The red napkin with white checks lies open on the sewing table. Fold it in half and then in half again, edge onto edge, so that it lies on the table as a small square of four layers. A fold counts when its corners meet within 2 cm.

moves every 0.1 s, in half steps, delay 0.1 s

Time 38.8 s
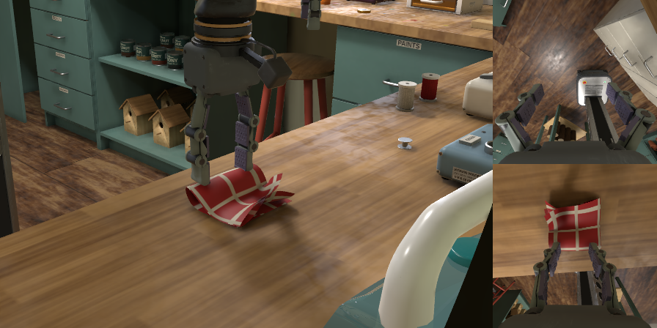C523 R494577429500600500423500436052e414504423 L533562580500600500503500400106e451511577

R492514507500492500500
R488510509500488500500
R487506511500486500500
R487504511500484500500
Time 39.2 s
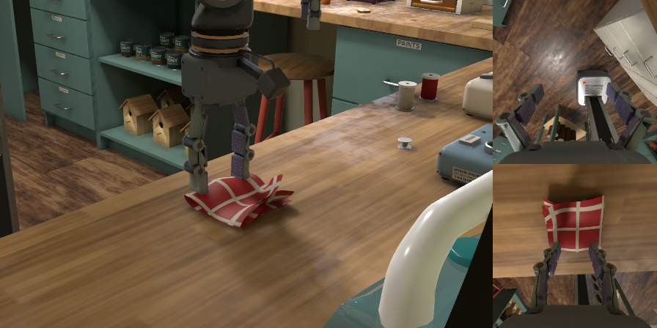C523 R493579430500600500427500432052e413505424 L533562580500600500503500400106e451511577

R490502510498486499500
R492500507498490499500
hold
hold
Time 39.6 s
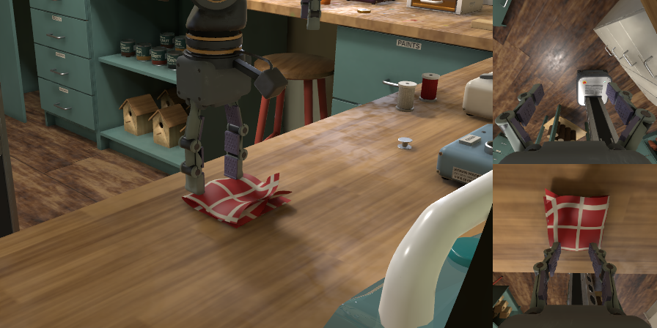C523 R492580431500600500432500427052e412505425 L532562580500600500503500400106e451511577

hold
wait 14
R498500503501498498500
R495502504500494500500
R495502504500488500500
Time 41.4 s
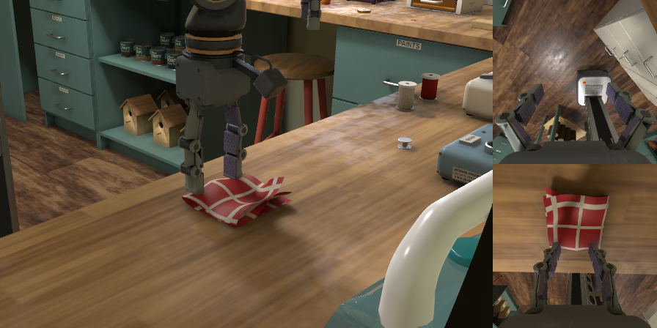C523 R492580431500600500433500426052e412505425 L533562580500600500503500400106e451511577

R494502506500486500500
R494502506500484500500
R493502505500484500500
R495502504
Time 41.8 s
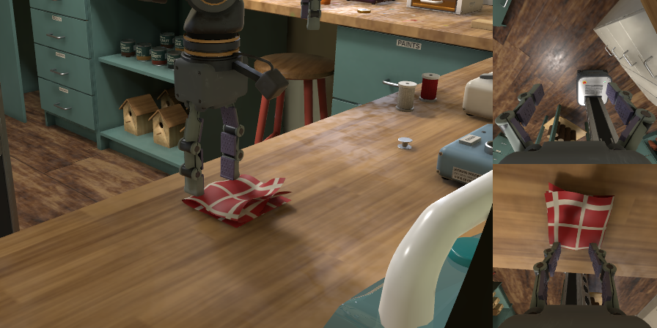C523 R491581432500600500439500421052e411506426 L533562580500600500503500400106e451511577

R496504503500494500500
hold
R499502502
hold
